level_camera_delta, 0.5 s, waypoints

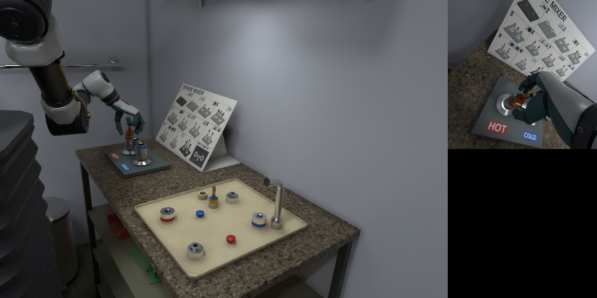R -357 395 1190, 0 100 -1, 88 1 48, 44, tips 15 17 124, 24 77 125, 6 77 126, -10 40 63, -22 40 56. Base. Camera 512, 2 36 93, 100 -5 0

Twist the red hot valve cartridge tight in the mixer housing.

R501500501501368500499t500500500i500499500m500500499r500500503l500500503 B500500500
